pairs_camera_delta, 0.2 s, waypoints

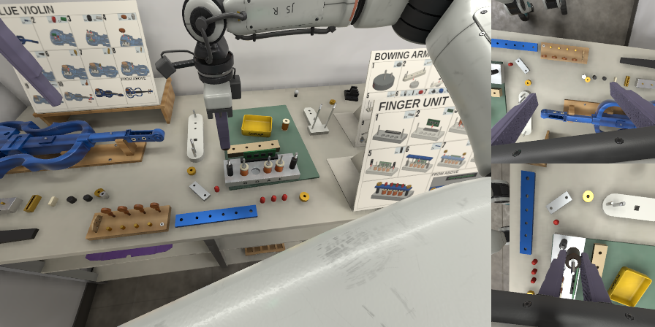R -54 -63 484, 1 61 79, -13 -79 60, 25. L -357 -82 268, 0 60 80, -93 30 -23, 128. Base. Head -22 53. Camera 511, 0 -60 -80

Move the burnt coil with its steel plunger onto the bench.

R: position x=-35 y=+15 z=+29 rotation rx=+0.4 ry=-0.4 rz=+0.3 grip=-6 | L: position x=+0 y=+0 z=+0 rotation rx=+0.0 ry=+0.1 rz=+0.0 | base forward=+0 left=+0 turn_left=+0.0
